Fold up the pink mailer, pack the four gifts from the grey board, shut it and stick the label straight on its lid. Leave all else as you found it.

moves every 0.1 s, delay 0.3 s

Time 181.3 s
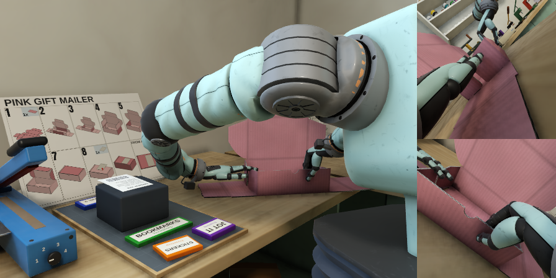C510 R571567486477596513482483597000t513535604i517544605m503544605e653513485 L521581492553584514419555478025t546413563i523379579m505372586e481521421

L501502499499500503500
L501503499499500504500i502504506m497502503
L501503499499500504500
L500504499i502506508m497503504
L501504499498500503500i503507508m497503504
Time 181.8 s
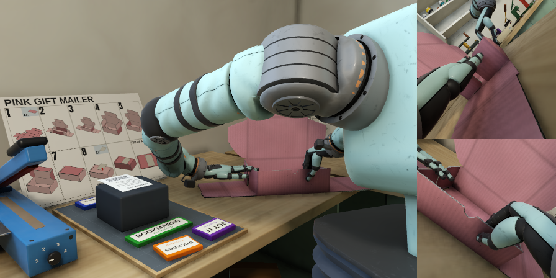C510 R571567486477596513482483597000t513535604i517544605m503544605e653513485 L521581492550586514417551478027t546413563i522377577m504370584e480519421

Li503506507
Li504506508
L501505499i504506507m496504505
Rt501525486i498478487m502489494 Li504507508m495505505
Li504510511m495505505
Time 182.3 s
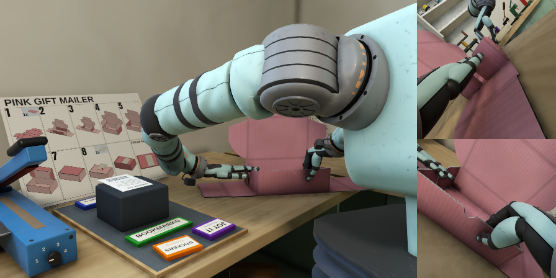C510 R571567486477596513482483597000t513535603i517544605m503544605e653513485 L521581492548587513416550477028t546413563i522377577m505368582e480519421

hold
Li504510511m496505505
R501502499 Li504510511m496505505
Li504511512m496506506
Rt501520491i498483492m503490495 Li505509510m496504505
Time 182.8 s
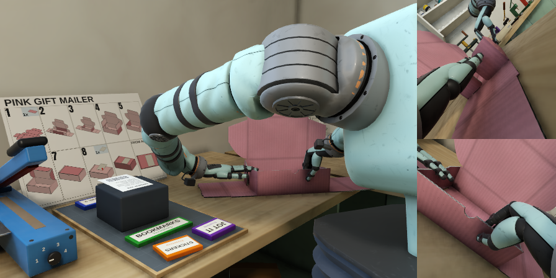C510 R571567486477596513482483597000t513535603i518544605m501544605e653513485 L521581492548587513417550477026t546413563i522377578m503371585e480519421

Rt500507498i499494498m501497499 Li505510511
Rt500499500i500501500m499500500 Li505511511m497504504
Rt500498500m499501500 Li505511512
Ri500501499m499502499 Li505512512
Rt500498500i500502499m500502499 L501506499
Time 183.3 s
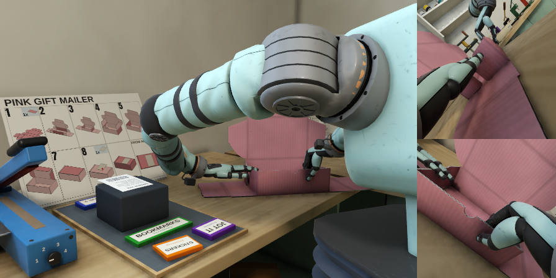C510 R571567486477596513482483597000t513534604i518545606m502545605e653513485 L521580492549586513417550477026t546413563i522378579m503371586e480519421

Rt500494500i500506499m499507499 Lm497503503
Rt500486500i500513499m500512500 Li504513512m497502503
Rt500482501i500517501m501515501
Rt500481501i500518501m502516501 Li504512512
Rt500481501i500518501m502517501 Li504512511
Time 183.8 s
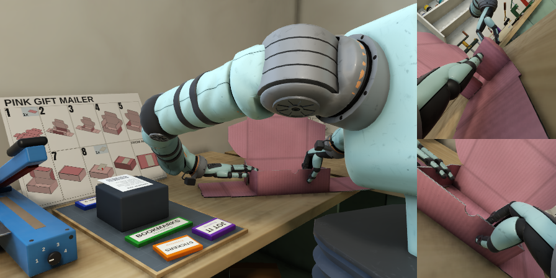C510 R571568486477596513482483597011t513528604i518552604m500552604e653513485 L521580492549586513417550477024t546413563i523379580m503373587e480518421

Rt500481500i500517500m502518500
Rt500484500i500518500m501520500
Rt500484498i500515498m501518499
Li504512511
Rm500506500
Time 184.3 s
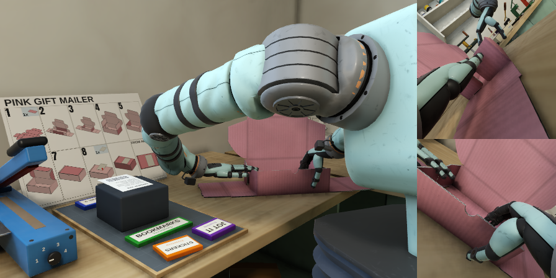C510 R571568486477596513482483597066t513500605i518580606m503578606e653513485 L521580492549586513417551477025t546413563i522380582m503371586e480518421

hold
hold
Lm498503504
hold
hold
Lm496504504
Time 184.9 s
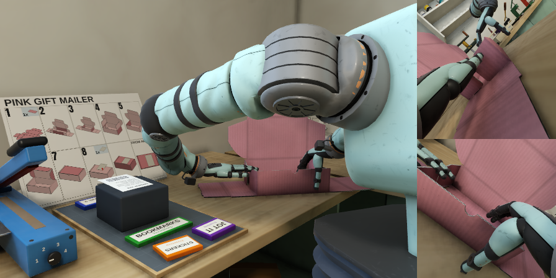C510 R571568486477596513482483597080t513489603i518589604m503590605e653513485 L521580492549586513417551477025t546413563i522380582m504371585e480518421

hold
Lm495504504
Li504511511m495504504
Lm494504503
Lm494503502
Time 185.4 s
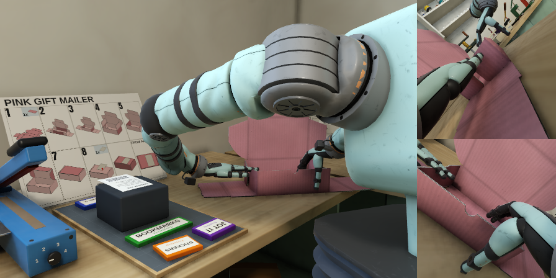C510 R571568485477596513482483597080t513489603i518589604m503590606e653513485 L521580492549586513417551477024t546413563i522380582m506371586e480518421

Li505511511m493502501
Li505510510m493502501
Lm493502500
Li505511511m492502500
Lm492502500
Lm492502499
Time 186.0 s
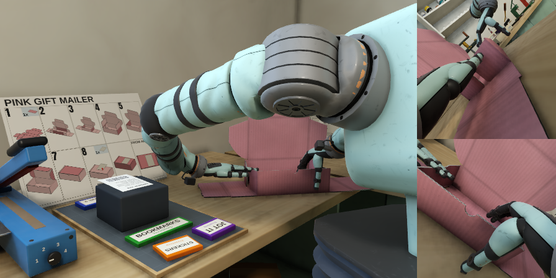C510 R571568485477596513482483597080t513489603i518589604m503590606e653513485 L521580492549586513417551477025t546413563i522379580m505372587e480518421

Lm492501498
Lm494501498
Lm496501498
Lm497501500
hold
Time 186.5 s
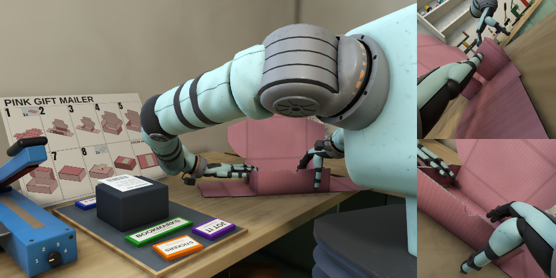C510 R571568486477596513482483597080t513489603i518589604m503590606e653513485 L521580493549586513417551477025t546413563i523378580m499372584e480519421

Lm502501502
Lm500501503
Li503512511m504501503
Lm501502503
Li503512511m502502504
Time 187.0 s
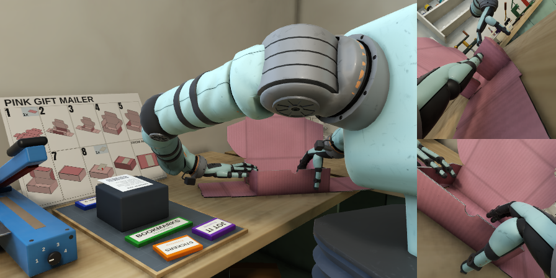C510 R571568486477596513482483597080t513489603i518589604m503590606e653513485 L521580492549586513417551476026t546413563i523378580m498371583e480518421

Li503513512m502502504
Li503514512m503503504
L501506498500501503500i502514512m502503504
Li502514512m500504504
Li502514511m500503504
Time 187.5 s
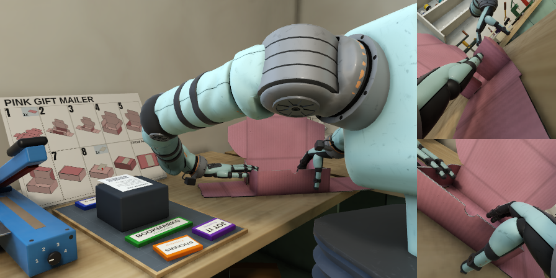C510 R571568486477596513482483597080t513489603i518589604m503590606e653513485 L521580492549586513417550476025t546413563i523380581m504370584e480518421

Li502513511
Lm499503503
Li503511510m498502503
Lm497502502
hold
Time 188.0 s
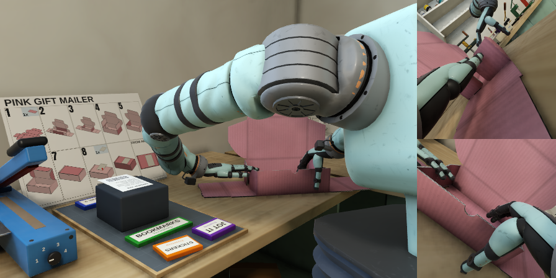C510 R571568486477596513482483597080t513489603i518589604m503590606e653513485 L521580492549586513417550477023t546413563i522382583m506372586e480518421

Li503511511m497501501
Lm497502502
Lm497501502
Li503512512m497502502
Li503511511m497502502
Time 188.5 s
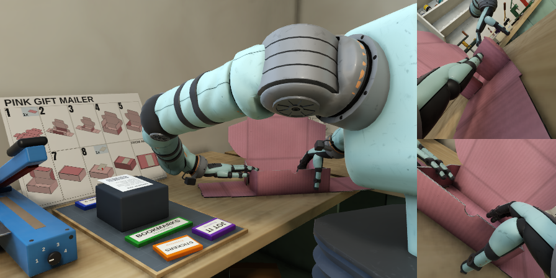C510 R571568486477596513482483597080t513489603i518589604m503590606e653513485 L521580492549586513417550477025t546413563i523380581m505371585e480518421

R499499500 Lm497503503
Lm496502502
Lm496503502
Lm495502501
Lm495501501
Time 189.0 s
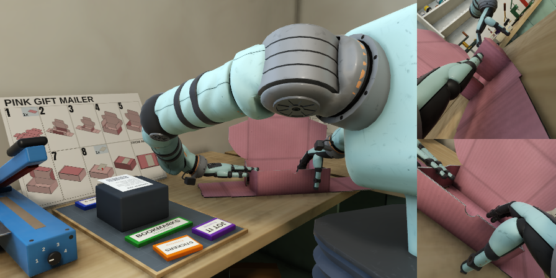C510 R571568485477596513482483597080t513489603i518589604m503590606e653513485 L521580492549586513417551477025t546413563i522379581m505371586e480518421

Lm495501500
Lm494501500
R500491500 Lm494501500
R501479500 L502508499i504511510m494501499
R501473499 Li505511510m494501499
R500472499 L502509499i505511510m494501499
R508479501501495500500e514482500 L503509499m494501498
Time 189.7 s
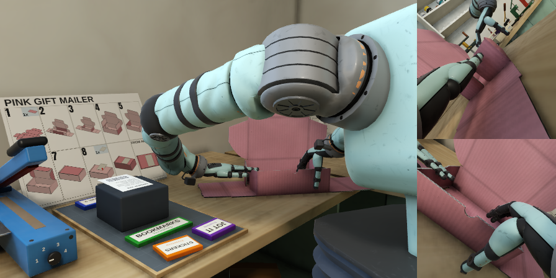C510 R571565486477596513482483597080t513489603i518589604m503590606e653511485 L521580492549586513417551478025t546413563i522379581m504371586e480519421

R518488503503489500500 L503508498m494501498
R525493503504485500500 L504508498m495500497
R527494502503484499500 Li505511511m498499496
R526495501503484499500 L504506497m498501500
R525495502504485500500 Lm499502502
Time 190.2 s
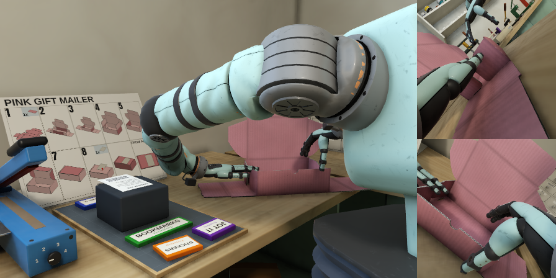C510 R576554486475596513471480594080t513489603i518589604m503590606e666503483 L522580492549586513417551477025t546413563i522379580m500371584e480519421

R526495503504485500500 L504506497i505512512m499502503
R526494503504484499500 Li505513512m500501503
R528498504504484501500 Li505513513m501501503
R530504507504485503500 L503507498m502502504
R532507508504486504500 L504507498m503503504
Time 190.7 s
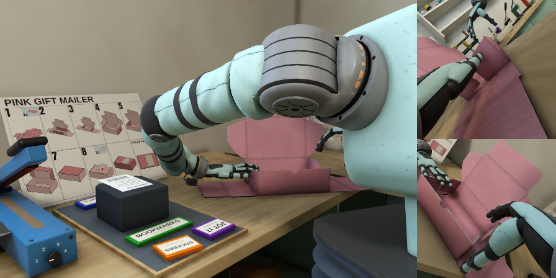C510 R590552488473595513444474579080t513489603i518589604m503590606e689494471 L522580492549586513417551476026t546413563i523379580m498370582e480519421

R532507508504486504500 L504508497i504512512m503503504
R529507507504486503500 L504508497i504511511m504502504
R525506506503488503500 L504508498
R523506505502489503500 Lm502501501
R522506505503489502500 Lm500503504
